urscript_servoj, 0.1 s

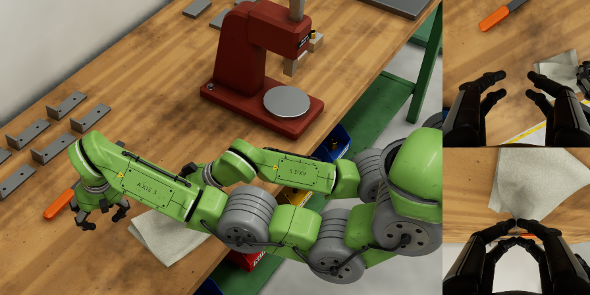R joints -42 16 30 67 135 90 91, 608 171 79, 64 16 -75, -23 97 1, 0, tips 19 -7 145, 18 8 145, -18 6 145, -18 -5 145. L joints 17 35 46 29 56 -125 89, 676 330 130, 20 -15 -97, -52 -85 2, 35, tips 18 26 147, 18 -25 147, -18 -25 147, -18 26 147. Torso joints 751. Camera -56 958 1287, 39 -58 -71, -82 -57 2
servoj([-0.7315, 0.2825, 0.5211, 1.1627, 2.3545, 1.5627, 1.5848]) # right
rq_move(255) # right
set_thumb([0.019, -0.007, 0.145]) # right
set_index([0.018, 0.008, 0.145]) # right
set_middle([-0.018, 0.006, 0.145]) # right
set_ring([-0.018, -0.005, 0.145]) # right
servoj([0.2993, 0.6096, 0.8006, 0.5044, 0.9750, -2.1897, 1.5514]) # left
rq_move(184) # left
set_thumb([0.018, 0.026, 0.147]) # left
set_index([0.018, -0.025, 0.147]) # left
set_middle([-0.018, -0.025, 0.147]) # left
set_ring([-0.018, 0.026, 0.147]) # left
set_torso([0.751])

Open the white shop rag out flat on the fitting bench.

servoj([-0.7577, 0.1562, 0.5348, 1.3004, 2.4123, 1.4282, 1.5670]) # right
set_thumb([0.018, -0.001, 0.142]) # right
set_index([0.018, -0.002, 0.141]) # right
set_middle([-0.018, -0.005, 0.140]) # right
set_ring([-0.018, 0.005, 0.140]) # right
servoj([0.2951, 0.6812, 0.7442, 0.4612, 0.9809, -2.1936, 1.5067]) # left
set_index([0.018, -0.026, 0.147]) # left
set_middle([-0.018, -0.026, 0.147]) # left
